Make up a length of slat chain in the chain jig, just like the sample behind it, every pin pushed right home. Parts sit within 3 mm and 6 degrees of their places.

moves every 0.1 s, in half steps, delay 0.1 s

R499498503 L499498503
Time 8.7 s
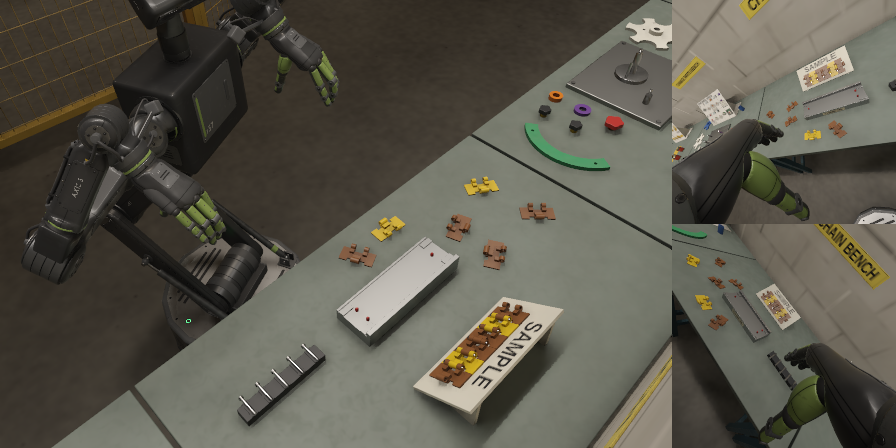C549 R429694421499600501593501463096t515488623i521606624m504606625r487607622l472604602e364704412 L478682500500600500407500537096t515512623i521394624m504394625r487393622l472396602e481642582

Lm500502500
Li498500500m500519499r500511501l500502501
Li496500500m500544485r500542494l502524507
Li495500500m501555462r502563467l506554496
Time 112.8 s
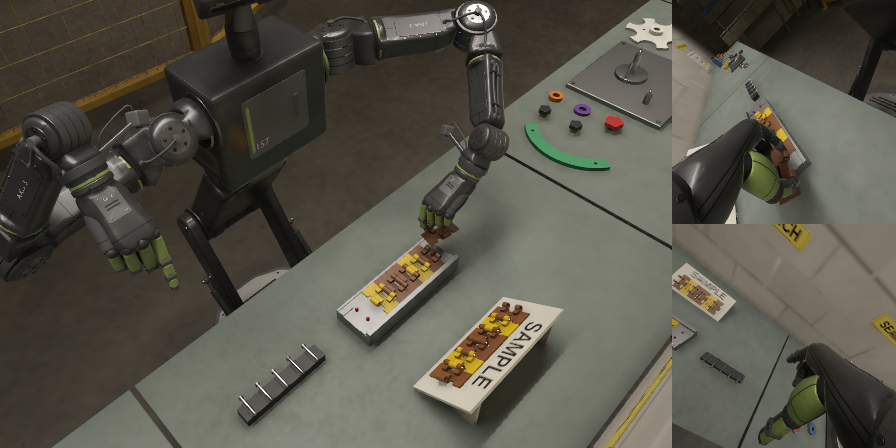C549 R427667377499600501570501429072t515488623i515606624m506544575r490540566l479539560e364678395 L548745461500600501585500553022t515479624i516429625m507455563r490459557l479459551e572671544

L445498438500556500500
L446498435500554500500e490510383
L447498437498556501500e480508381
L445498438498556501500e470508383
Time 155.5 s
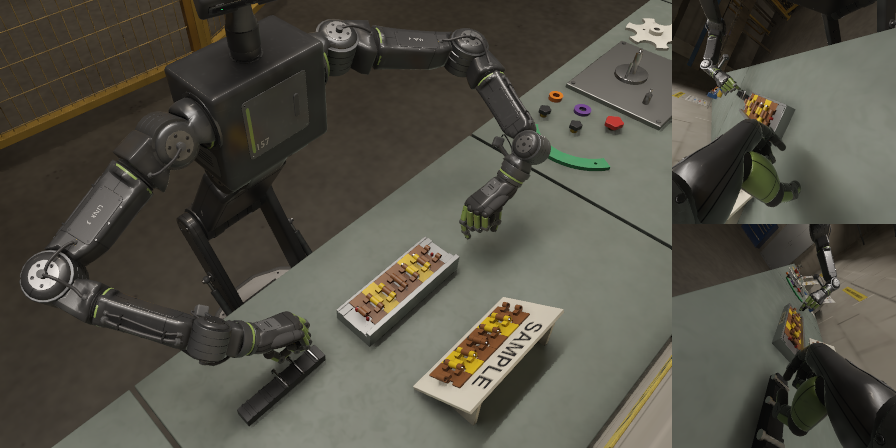C549 R471757388534594495572477566005t517532606i518562608m507544575r491540566l479539560e372701395 L577755465508597476595500532032t515486624i515421625m507457574r490460566l479460559e571689547

R458500458
R474500475
R488500490
R496498500500500500500
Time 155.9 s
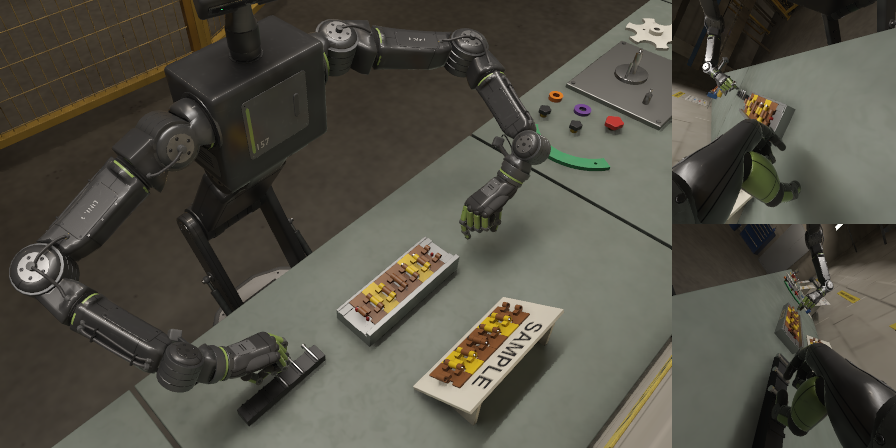C549 R463758379536593498570474566006t517532606i518562608m507544575r491540566l479539560e368698396 L577755465508597476595500532032t515486624i515421625m507457574r490460566l479460559e571689547

hold
hold
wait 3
R502500504
hold
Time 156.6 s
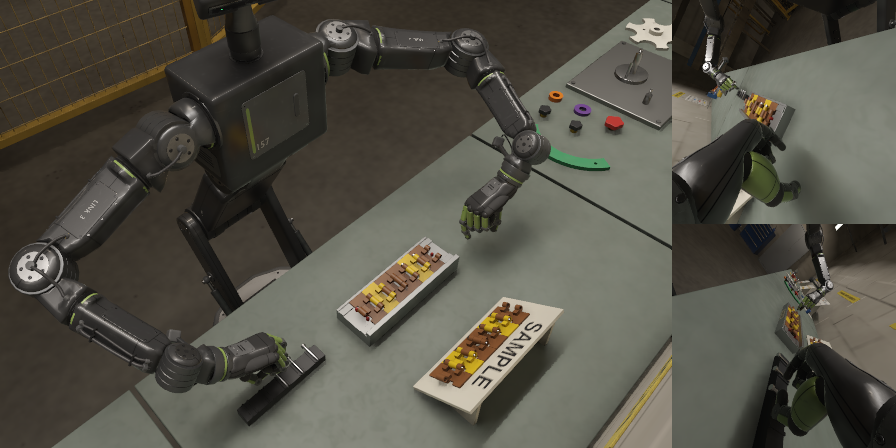C549 R463757379536593498570474566006t517532606i518562608m507544575r491540566l479539560e368698396 L577755465508597476595500532032t515486624i515421625m507457574r490460566l479460559e571689547

hold
R499498503
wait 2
R497504504501500502500
R498512505
R498518505
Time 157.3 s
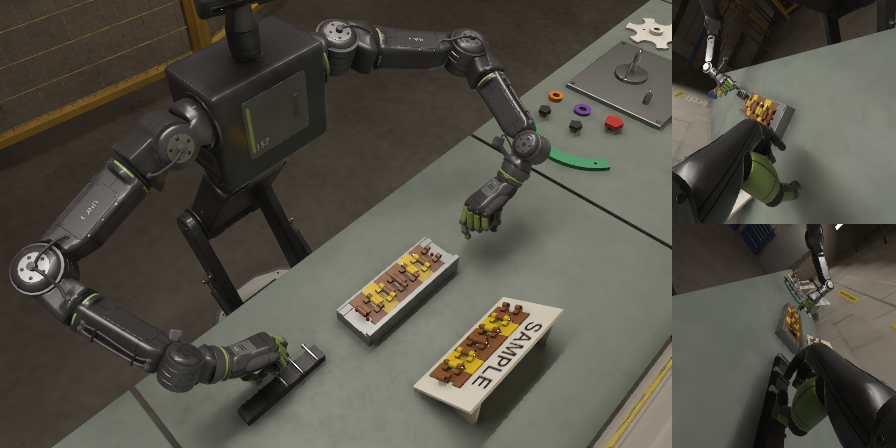C549 R463758380536593498570474566006t517532606i518562608m507544575r491540566l479539560e368698396 L577755465508597476595500532032t515486624i515421625m507457574r490460566l479460559e571689547

R497520504
R499516503
R499512503
hold
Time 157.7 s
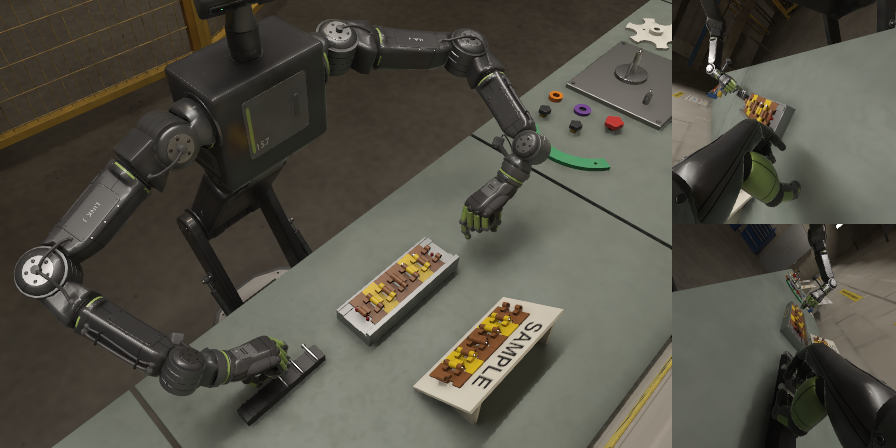C549 R463762380536593498570474566006t517532606i518562608m507544575r491540566l479539560e369701397 L577755465508597476595500532032t515486624i515421625m507457574r490460566l479460559e571689547

hold
hold
Rt500503499i500497499m500500499r500500499l500500499
Rt500503500i500497500r499500500l500501500
Rt500502499i500498499r500500499
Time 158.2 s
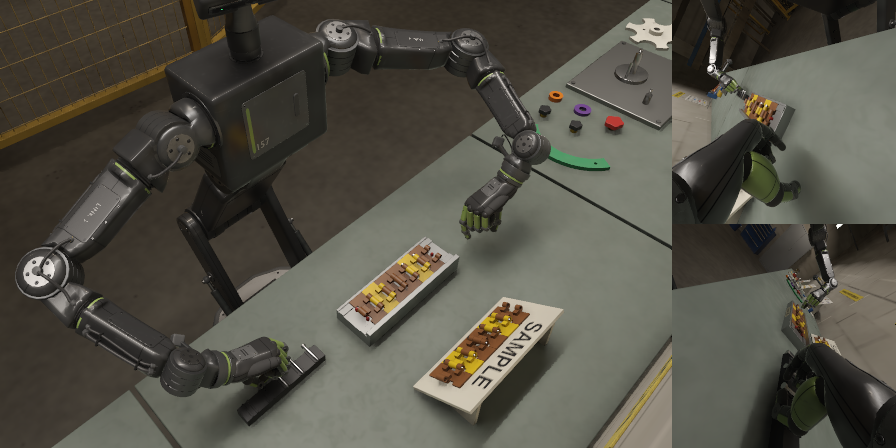C549 R463763380536593498570474566005t517533606i518561607m507544574r490540566l479539559e369701397 L577755465508597476595500532032t515486624i515421625m507457574r490460566l479460559e571689547

Rt500501501i500499501m500500501r500500501l500500501
Rt500501499i500498499m499500500r500500499l501500500
Rt500500501i500499501m500500501r500500501
Rt500501499i500497499m500500499r500500499l500500499
Rt500502501i500498501m500500501r500500501l500499500
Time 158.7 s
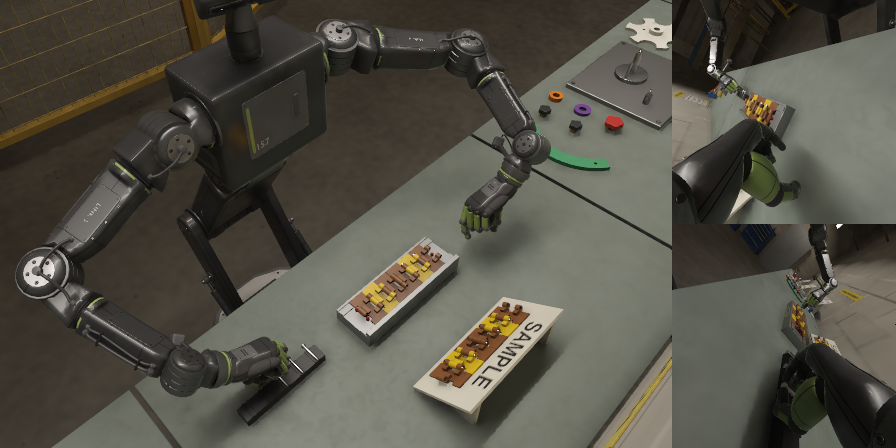C549 R463763380536593498570474566001t517535606i518559607m506543574r490540566l479539559e369701397 L577755465508597476595500532032t515486624i515421625m507457574r490460566l479460559e571689547

Rt500502499i500498499m500500499r500500499l500499500
Rt501504498i501496498m500500498r500500498l500500498
Rt501507496i501493496m500500497r500500497l501500497
Rt501506497m500500497r500500497
